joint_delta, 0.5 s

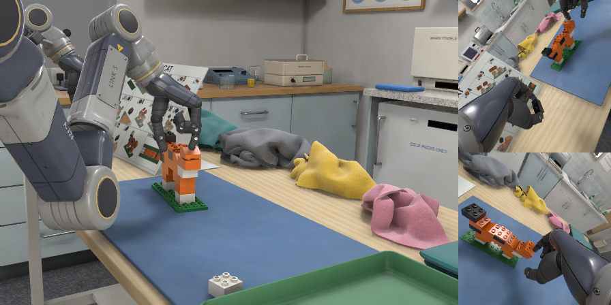R joints -36 38 -11 102 -24 -114 39, 445 36 143, 0 0 -100, 99 -13 0, 25, tips 15 19 125, 15 74 126, 6 43 74, -10 40 66, -21 39 59. L joints 100 66 -69 108 90 -83 -27, 377 390 161, 1 -1 -100, -87 50 -1, 15, tips 14 -26 125, 15 -68 126, 7 -45 62, -10 -43 56, -22 -42 51. Torso joints 538. Base. Camera 44 -829 338, 50 84 -22, 86 -51 2

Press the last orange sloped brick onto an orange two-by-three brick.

R496498499492501506507500t500500500i500500500m500500500r500500499l500500500 L499500500498500500499485t501490498i501510498m500500500r500500500l500500500 B500500500
